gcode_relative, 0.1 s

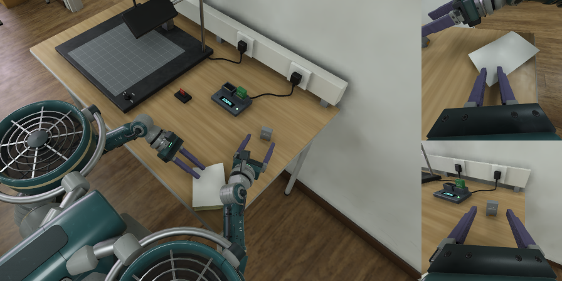R 621 -50 64, 92 33 -22, 34 -94 0, 70. L 429 36 15, 25 -78 -57, -95 -30 0, 24. Camera 147 -334 864, 38 42 -83, 71 -70 -3

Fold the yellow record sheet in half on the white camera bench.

T1 G91 G1 X4.0 Y0.9 Z-1.1 A0.1 B-0.2 C0.0 S69.5
T2 G91 G1 X0.0 Y0.0 Z0.0 A0.0 B0.0 C0.0 S24.0
